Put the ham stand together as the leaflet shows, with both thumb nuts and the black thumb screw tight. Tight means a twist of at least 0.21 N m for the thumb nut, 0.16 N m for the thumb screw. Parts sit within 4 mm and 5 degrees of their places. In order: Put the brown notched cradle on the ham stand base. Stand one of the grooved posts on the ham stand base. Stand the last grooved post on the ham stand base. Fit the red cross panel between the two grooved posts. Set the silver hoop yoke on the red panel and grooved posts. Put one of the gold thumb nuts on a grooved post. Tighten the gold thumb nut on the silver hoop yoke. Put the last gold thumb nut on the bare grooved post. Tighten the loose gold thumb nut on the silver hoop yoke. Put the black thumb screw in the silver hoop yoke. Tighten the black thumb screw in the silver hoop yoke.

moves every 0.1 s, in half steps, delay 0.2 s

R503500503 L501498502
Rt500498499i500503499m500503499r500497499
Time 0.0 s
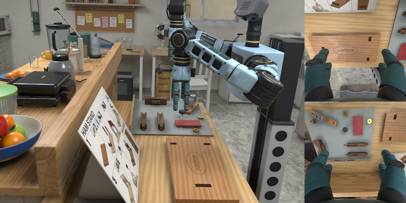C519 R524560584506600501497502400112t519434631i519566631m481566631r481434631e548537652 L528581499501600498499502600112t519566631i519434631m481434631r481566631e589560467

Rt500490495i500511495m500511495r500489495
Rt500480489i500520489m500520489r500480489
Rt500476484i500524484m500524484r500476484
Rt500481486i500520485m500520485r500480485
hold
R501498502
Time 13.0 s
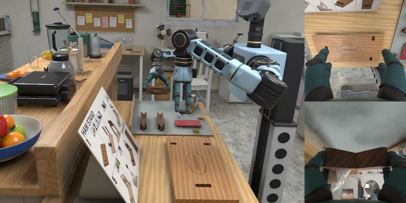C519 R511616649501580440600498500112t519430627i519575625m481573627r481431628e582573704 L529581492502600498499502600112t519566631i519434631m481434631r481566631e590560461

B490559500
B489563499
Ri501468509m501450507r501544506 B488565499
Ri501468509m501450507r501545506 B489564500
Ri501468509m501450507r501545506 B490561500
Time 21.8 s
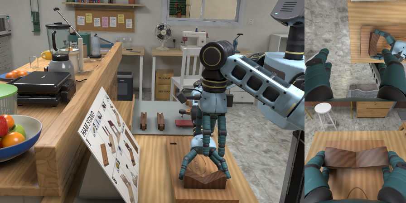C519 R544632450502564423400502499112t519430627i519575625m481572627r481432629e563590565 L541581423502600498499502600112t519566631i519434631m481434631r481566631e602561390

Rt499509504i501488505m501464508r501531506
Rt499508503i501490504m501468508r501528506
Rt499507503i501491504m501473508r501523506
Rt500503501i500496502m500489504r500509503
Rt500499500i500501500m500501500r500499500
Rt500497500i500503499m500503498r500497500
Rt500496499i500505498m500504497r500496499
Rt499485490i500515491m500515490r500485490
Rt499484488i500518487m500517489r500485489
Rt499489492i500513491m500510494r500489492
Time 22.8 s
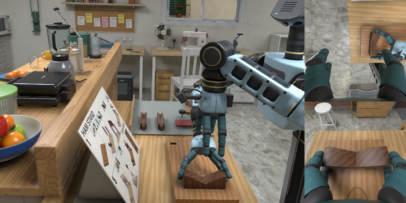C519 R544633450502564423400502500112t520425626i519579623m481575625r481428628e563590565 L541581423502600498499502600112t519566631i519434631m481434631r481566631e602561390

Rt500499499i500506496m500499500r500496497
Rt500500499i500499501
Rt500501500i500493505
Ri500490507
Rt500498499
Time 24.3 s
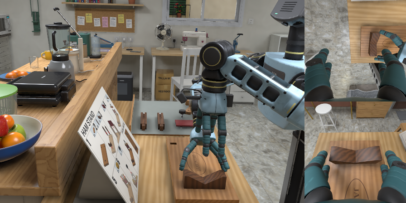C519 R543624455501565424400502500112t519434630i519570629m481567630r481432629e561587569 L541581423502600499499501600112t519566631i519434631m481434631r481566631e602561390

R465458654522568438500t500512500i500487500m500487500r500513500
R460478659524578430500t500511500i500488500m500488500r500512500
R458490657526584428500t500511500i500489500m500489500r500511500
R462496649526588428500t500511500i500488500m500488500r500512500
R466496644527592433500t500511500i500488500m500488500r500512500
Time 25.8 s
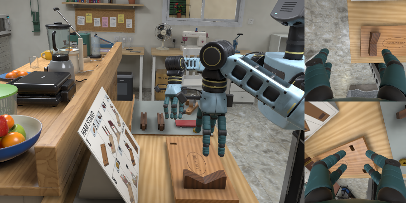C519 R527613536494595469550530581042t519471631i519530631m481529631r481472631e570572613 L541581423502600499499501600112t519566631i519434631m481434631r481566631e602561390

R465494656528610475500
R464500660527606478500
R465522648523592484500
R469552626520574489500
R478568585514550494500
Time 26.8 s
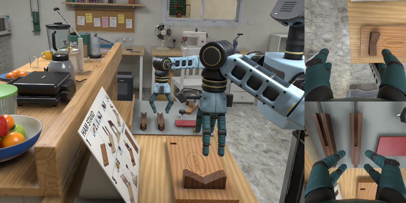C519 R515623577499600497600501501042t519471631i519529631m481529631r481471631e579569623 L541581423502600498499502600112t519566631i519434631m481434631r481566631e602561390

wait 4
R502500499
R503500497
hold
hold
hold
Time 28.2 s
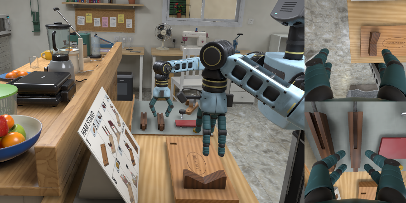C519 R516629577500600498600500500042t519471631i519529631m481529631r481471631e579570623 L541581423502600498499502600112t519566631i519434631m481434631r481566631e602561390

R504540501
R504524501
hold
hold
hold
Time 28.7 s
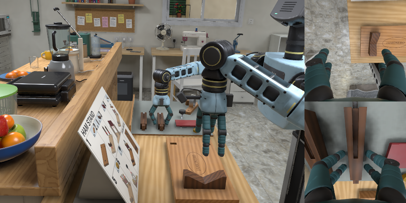C519 R516638577499600498600501500042t519471631i519529631m481529631r481471631e579574622 L541581423502600498499502600112t519566631i519434631m481434631r481566631e602561390

R502500501
hold
Rt500507500i500494500m500494500r500506500
Rt500513500i500488500m500488500r500512500
Rt500513500i500488500m500488500r500512500
Rt500504499i500495499m500495499r500505499
Rt500510495i500484494m500484494r500515494
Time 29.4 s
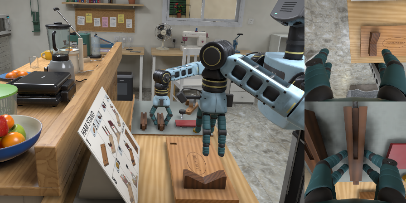C519 R516638577499600498600501500027t519479632i519523631m481523631r481478631e579574622 L541581423502600498499502600112t519566631i519434631m481434631r481566631e602561390

Rt500519491i500471486m500471486r500528486
Rt500524488i500465481m500465481r500534481
Ri500465480m500465480r500534481
hold
Ri500464480m500465480
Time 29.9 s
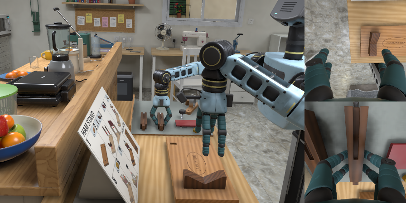C519 R516638577499600497600501500023t519481630i519521631m481521631r481481630e579574622 L541581423502600498499502600112t519566631i519434631m481434631r481566631e602561390

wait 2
R502494501
R504486501
R504466501
R504448501
R502426501
R501414502
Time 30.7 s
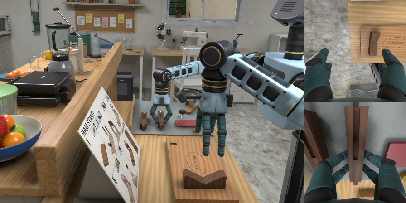C519 R516636577499600497600501500023t519481630i519521631m481520631r481481630e579574623 L541581423502600498499502600112t519566631i519434631m481434631r481566631e602561390

R502430501
hold
R502482501
hold
hold
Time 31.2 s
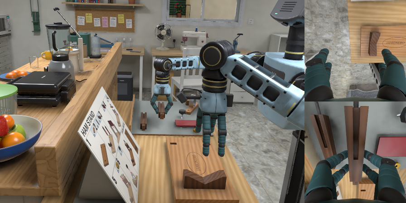C519 R516623577499600497600501500023t519481630i519521631m481520631r481481630e579569624 L541581423502600498499502600112t519566631i519434631m481434631r481566631e602561390

hold
R507484469500488515500 L494484529t500488500i500512500m500512500r500488500e478488511
R508470436500474529500 L481468559500498500500e455472521
R508456396505452549500 L468450593t500489500i500511500m500511500r500489500e427456538
R507450371509436565500 L460440613500496500500t500489499i500510499m500510499r500490499e413444552
R508446359516426575500 L454434626500494500500t500489500i500511500m500511500r500489500e407438565
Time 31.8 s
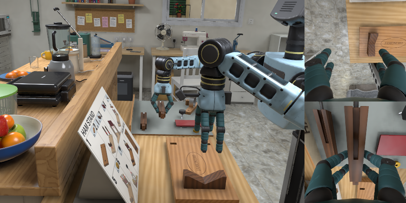C519 R516622574494600498600507505023t519481630i519521631m481520631r481481630e580569624 L540580426502600499499501600099t519557632i519442632m481442632r481558632e599559391

R511444358521424581500 L453430632499494502500t500489500i500511500m500511500r500489500e412424577
R516446361531424583500 L454432635499494502500t500488500i500512500m500512500r500488500e426408585
R519446366538428586500 L454432635499494502500t500488500i500511500m500511500r500489500e440394595
R519444366547432586500t500522490m500465480 L454428637501492502500t500489500i500511500m500511500r500489500e453386609
R517444364555438586500 L452426636501492502500t500495500i500510500m500510500r500490500e461386624
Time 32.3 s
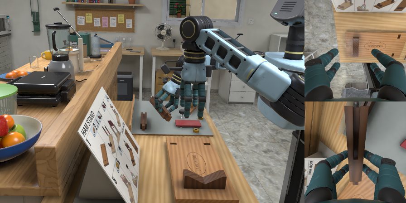C519 R516613549449586496573546550023t519481630i519521631m481520631r481481630e577567621 L530567450502600498496502600068t519541631i519457631m481457631r481543631e582546404

R516446361561446586500 L449426637501492502500t500496500i500505500m500505500r500495500e463406639
R513446358567454587500e422462364 L447430637501492504500t500499500i500501500m500501500r500499500
R512444352571462586500e428424328 L449434639501494504500t500494499i500506499m500506499r500494499
R511442349574472583500e445386296 L452442634t500499500i500501500m500501500r500499500
R513444358567480573500e474380289 L466470607501498502500t500496499i500507499m500507499r500493499
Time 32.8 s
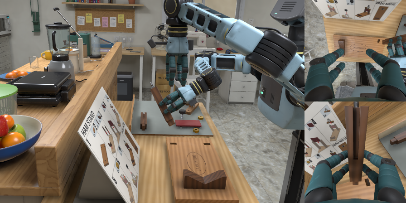C519 R515603524412547492516545588023t519481630i519521631m481520631r481481630e564565605 L520553477503600498491502600047t519531631i519468631m481468631r481532631e573526428

R511448379554490559500e503396310 L480500571501498502500t500502500i500499500m500499500r500501500
R509462417535494539500e514432369 L492514537i500499500m500499500r500501500
R507476454519498522500 L496512515i500498500r500502500
L498506508m500499500
hold
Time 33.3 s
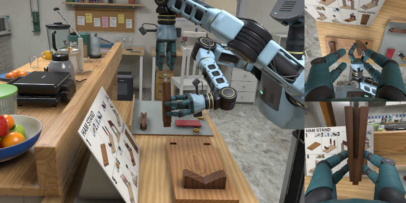C519 R515591499401507490490505599023t519481630i519521631m481520631r481481630e559545568 L513548496502600498488502599042t519529631i519471631m481471631r481529631e568523452

hold
hold
hold
hold
L506498500
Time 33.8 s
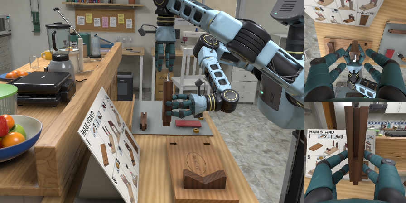C519 R515590497401503490490502599023t519481630i519521631m481520631r481481630e559543565 L512549497502600498488502599043t519530631i519470631m481470631r481530631e568524452

hold
hold
hold
hold
L502516501
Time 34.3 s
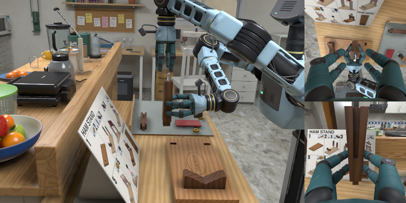C519 R515590497401503490490502599023t519481630i519521631m481520631r481481630e559543565 L512549496502600498488502599043t519530631i519470631m481470631r481530631e568524452

L498532499501500498500
Rt500521491 L496552499
L496560499501502498500
L499558498
L502548499
L504536499
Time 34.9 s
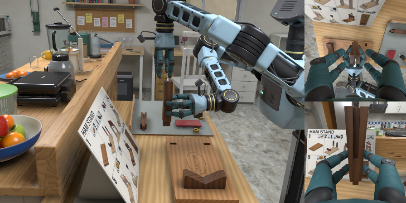C519 R515590497401503490490502599023t519481630i519521631m481520631r481481630e559543565 L512555496503600498488502599043t519530631i519470631m481470631r481530631e567526449

L504528501
L502518501
hold
hold
hold
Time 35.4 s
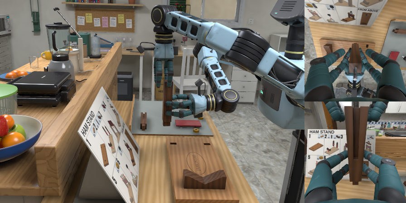C519 R515590497401503490490502599023t519481630i519521631m481520631r481481630e559543565 L511563496503600499489502599043t519530631i519470631m481470631r481530631e566529445

hold
Lt500495500i500506500m500506500r500494500
Lt500488500i500512500m500512500r500488500
hold
Lt500497499i500505499m500505499r500495499
Lt500492497i500515495m500516495r500484495
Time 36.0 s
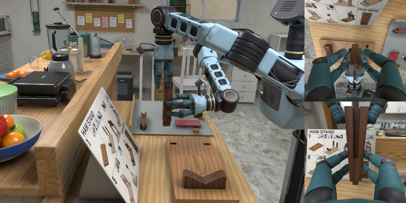C519 R515590497401503490490502599023t519481630i519521631m481520631r481481630e559543565 L511563496503600499489502599030t519523631i519477631m481477631r481523631e566529445

Lt500485493i500526488m500528487r500472487
Lt500479491i500531483m500535482r500465482
Lt500486493i500522487
Lt500493498i500510495m500530485r500469485
Lt500496498i500506497m500527487r500473487
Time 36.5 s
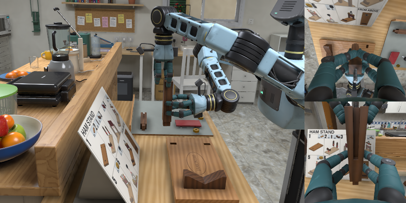C519 R515590497401503490490502599023t519481630i519521631m481520631r481481630e559543565 L511564496503600499489502599000t519510627i519497624m481480631r481520631e566529445

Lt500497499i500504498m500524489r500475489
Lt500499500i500502499m500522491r500478491
Lt500500501i500501500m500520492r500479492
Li500499500m500519492r500481492
Lt500501500i500499501m500518493r500482493
Lt500501500i500498501m500517494r500483494
Li500498501m500516494r500484494
Lt500501500m500515494
Li500499500m500516494r500483494
Lt500499500i500501500m500517494
Li500503499m500519493r500481493
Lt500497499i500504498m500520492r500479492
Lt500499499i500502499r500480492
L503498503i500500499m500518493r500481493
Lt500501500i500499500m500517493r500483493
hold
Rt500520492i500464479 Lt500499500i500501500m500519493r500481493
Li500503499m500521492r500479492
Lt500497499i500504498m500522491r500478491
Lt500498500i500503499m500521492r500479492
Lt500499499i500501499m500520492r500480492
Rt500511497i500480492m500481492r500518493 Lt500501500i500499500m500519493r500481493
Rt500501500i500501500m500501500r500501500 Lm500518493r500482493
Rt500498500i500502500m500502500r500498500
Rt500496500i500504500m500504500r500496500 Lt500499500i500502500m500520493r500480493
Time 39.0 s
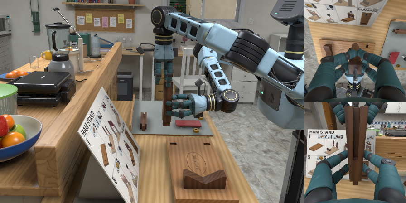C519 R515590497401503490490502599024t519481630i519521631m481520631r481480631e559543565 L511563496503600499489502599000t519510627i519496625m481480631r481520630e566529445

Rt500489500i500509500m500509500r500489500 Lt500498500i500503499m500521492r500479492
Rt500486500i500513500m500513500r500486500 Lt500497499m500522491r500479491
Rt500490500i500509500m500510500r500490500 Lt500498499m500521491
Rm500505500 Lt500500499i500501500m500519493r500481493
Ri500501500 Lt500501500i500499500m500518493r500482493
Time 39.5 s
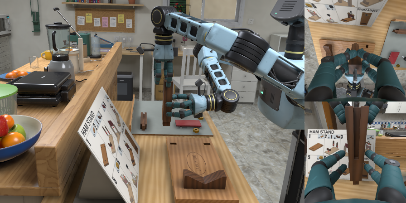C519 R515590497401503490490502599047t519469631i519532631m481531631r481469631e559543565 L511563496503600499489502599000t519510627i519496625m481480631r481520631e566529445

Lm500517493
Lt500499500i500501499m500519492r500481492
Lt500498499i500503498m500521491r500479491
Lt500497499m500522491
Lt500498499i500503499m500521491
hold
Lt500499500i500502500m500521492r500479492
Lm500520492r500480492
R514498502t500502500i500496500m500496500r500503500 Li500501500
R534496503t500510498i500484497m500484497r500516497e508480488 Lt500499500
R562494507t500503500i500495500m500496500r500504500e516464473 Lt500499500i500500499m500519493r500481493
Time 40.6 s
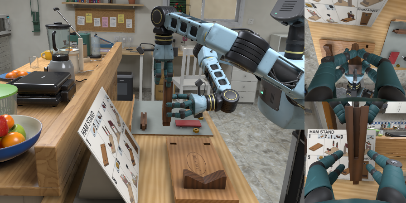C519 R515590497401503490490502599051t519466631i519534631m481534631r481466631e559543565 L511563496503600499489502599000t519510627i519496625m481480630r481520630e566529445

R587492508t500512498i500482496m500482496r500518496e526448459 Lt500501500i500499500m500518493r500482493
R586490532492502492500t500498501i500504501m500504501r500496501e530436483 L504498501m500517494r500483494
R563492572475504477500t500498501e522434548 Lt500501500i500499501
R518492613459508460500e515450633
R471492641445512445500e519476707 Lt500498499i500502499m500520492r500480492
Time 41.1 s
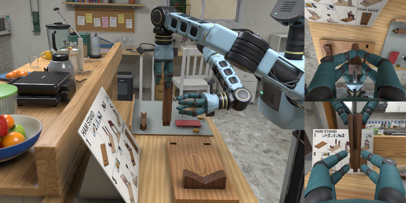C519 R528589499401505489489504599031t519475630i519522630m481522630r481478629e562536560 L511563496503600499489502599000t519511627i519495625m481480631r481520631e566529445

R439492657435520434500e541506748 L509508519i500503498
R423492663429528426500e570530754 L526526541500502500500
R419492662428536424500e591544725 L546546567500504500500i500502499
R418490660428544422500e595550678 L563566593500508500500
R415494657431552420500e580546624 L572582607500510500500m500521492
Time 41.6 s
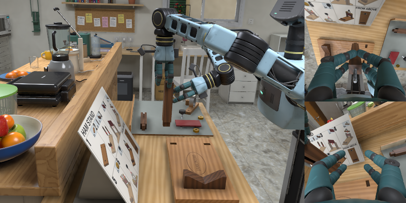C519 R521590526409541492511541590041t519471631i519529631m481529631r481471631e568532596 L513566499503600499489502599000t519510627i519496625m481480631r481520631e565529446

R411500654436560418500 L571594611500510500500r500479492
R410516649442566417500 L558594591500508500500
R412536644452570420500 L538586558
R422568630461570423500 L519562528
R435600613472570428500 L510536509r500480492
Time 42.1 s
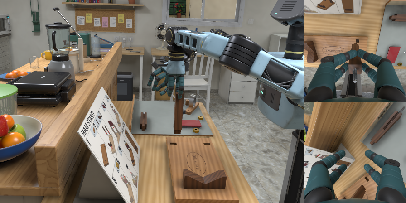C519 R506591556441581494567552553041t519471631i519529631m481529631r481471631e582540622 L525582519502600497495503600000t519510627i519496625m481480631r481520631e563533451

R450628590481566434500 Lm500520492
R466646571489560443500
R480640548495546457500 L503500497
R492614529
R499578512
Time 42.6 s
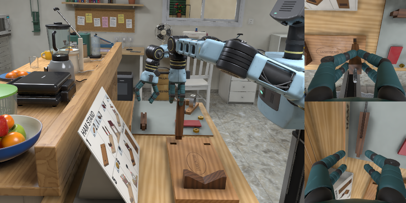C519 R495612575483598495598518507041t519471631i519529631m481529631r481471631e573549615 L526589522502600498496502600000t519510627i519496625m481480631r481520631e562536453

hold
hold
hold
R503502497
hold
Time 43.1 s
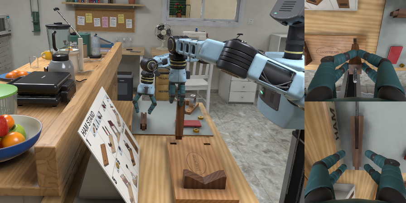C519 R494624577490599497599510499041t519471631i519529631m481529631r481471631e568556611 L526589521502600498496502600000t519510627i519496625m481480631r481520631e562536453

hold
L502498499
hold
R503496497
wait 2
L493504496
R503498497 L485510494
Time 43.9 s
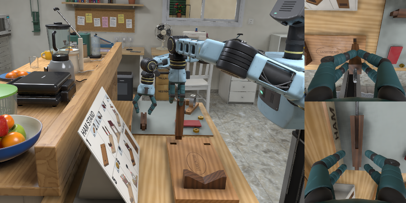C519 R494625577490599497599510499041t519471631i519529631m481529631r481471631e568556611 L526589522502600498496502600000t519510627i519496625m481480631r481520631e562536453

L475516491
L474518491
L479518492502500501500
L491516493
L499510496
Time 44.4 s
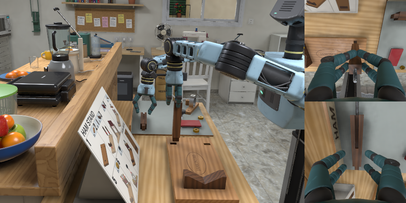C519 R494625577490599497599510499041t519471631i519529631m481529631r481471631e568556611 L523591521502600498496502600000t519510627i519496625m481480631r481520631e561537454

L503508497
L502510499
L502512499
L502510499
hold
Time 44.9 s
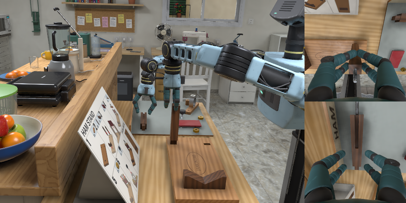C519 R494625577490599497599510499041t519471631i519529631m481529631r481471631e568556611 L521594520502600499496502600000t519510627i519496625m481480631r481520631e560539453

hold
hold
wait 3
L504498495
hold
hold
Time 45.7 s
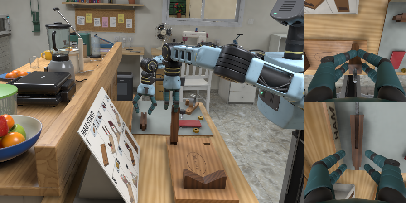C519 R494625577490599497599510499041t519471631i519529631m481529631r481471631e568556611 L521595520502600499496501600000t519510627i519496625m481480631r481520631e560539453

hold
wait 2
L501510498
L501522498499498498500
L502526501
L502522501
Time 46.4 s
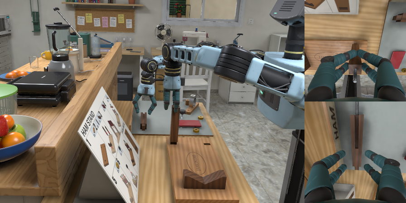C519 R494625577490599497599510499041t519471631i519529631m481529631r481471631e568556611 L521596520502600499496501600000t519510627i519496625m481480631r481520631e560540453

L502514501
hold
hold
Li500502499m500521492r500479492
hold
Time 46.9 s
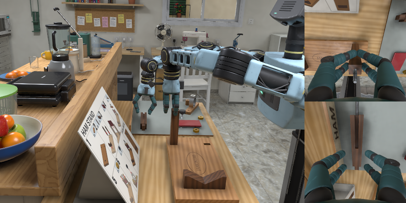C519 R494625577490599497599510499041t519471631i519529631m481529631r481471631e568556611 L521599520503600498495502600000t519510627i519496625m481480630r481520630e560541454

hold
Lt500501500i500499500m500518493r500482493
L503504497t500509503i500489504m500507498r500493498
Lt500517504i500477506m500494500r500506500
Lt500519504i500475506m500489501r500511501
Lm500488500r500511500
Lm500492500
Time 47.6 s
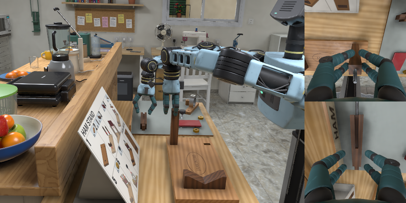C519 R494625577490599497599510499041t519471631i519529631m481529631r481471631e568556611 L521599520503600498495502600013t519518629i519488628m481479631r481521630e560542454

Lm500497500r500503500
Li500498500
hold
hold
R504522495
R504546493501502498500e490514485
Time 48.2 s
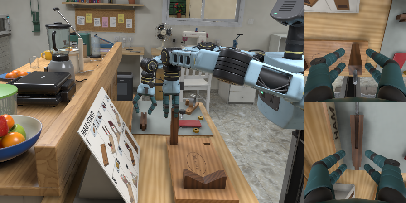C519 R494625577490599497599510499041t519471631i519529631m481529631r481471631e568556611 L521600520503600498495502600045t519531631i519469631m481469631r481531631e560542454

R504560493 Le501498504
R504560495
R503548497
R505536497
R505520497
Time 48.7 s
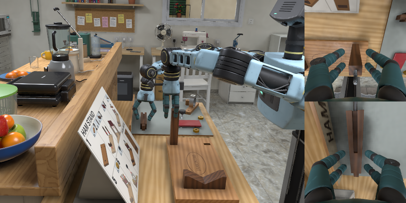C519 R494634576491600497600509498041t519471631i519529631m481529631r481471631e567558609 L521600520503600498495502600045t519531631i519469631m481469631r481531631e560541454

R502510499
hold
R502500499
hold
hold
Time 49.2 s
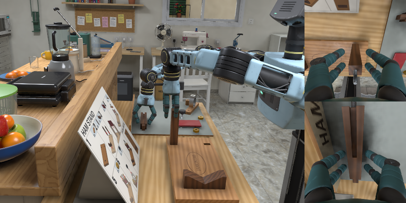C519 R495638576491600497600509498041t519471631i519529631m481529631r481471631e567560609 L521600520503600498495502600045t519531631i519469631m481469631r481531631e560541454

Rt500506500i500494500m500495500r500505500
Rt500512500i500488500m500489500r500511500
Rt500512500m500488500r500511500
Rt500505500i500495500m500495500r500505500
Rt500505498i500490497m500491497r500508497
Rt500515493i500476489m500477489r500522490
Rt500523488i500464480m500465480r500534481
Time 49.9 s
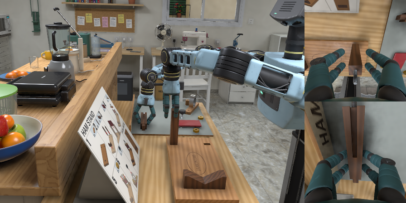C519 R495637576490600497600510498026t519479632i519522632m481522632r481479631e567560609 L521600520503600498495502600045t519531631i519469631m481469631r481531631e560541454

Rm500466481r500533482
Rt500522490i500466481m500467482r500532483
hold
Rt500521491
hold
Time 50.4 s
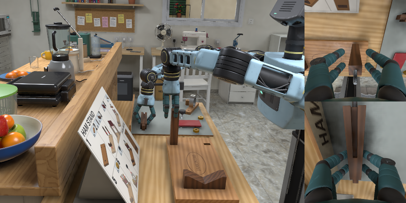C519 R495638576491600497600509498023t519481630i519520631m481520630r481481630e567560609 L521600520503600498495502600045t519531631i519469631m481469631r481531631e560541454

hold
R502492499
R502486499
R502466499
R502446499
R501424496
R502414494
R502430494
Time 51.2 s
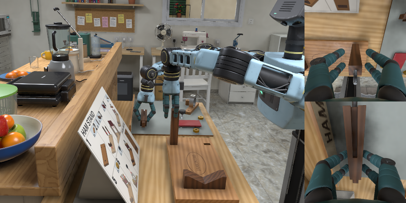C519 R495632576490599497600510498023t519481630i519520631m481520630r481481630e567558610 L521600520503600498495502600045t519531631i519469631m481469631r481531631e560541454

hold
hold
hold
hold
L503478497
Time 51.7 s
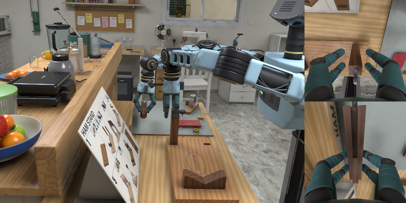C519 R494622576490599497600510498023t519481630i519520631m481520630r481481630e568554610 L521600520503600498495502600045t519531631i519469631m481469631r481531631e560541454

L503454497
L501426496
L501410496499496502500
L503402490499470502500
R503492497501498502500 L505404483499440502500
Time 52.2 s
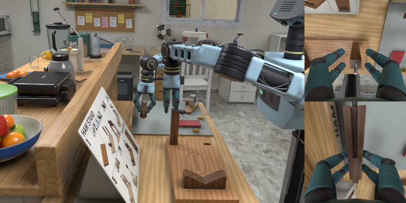C519 R494622576490600497600509498023t519481630i519520631m481520630r481481630e568553610 L521593520503600498495502600045t519531631i519469631m481469631r481531631e560539454

R505464489502490509500 L503412474500412500500
R508428477503480519500 L503422468500398500500
R514388466505464535500 L501432465500390500500
R519360455507452548500 L502438463498388499500e521462493
R525350439513442558500 L502442463498388499500e522464494
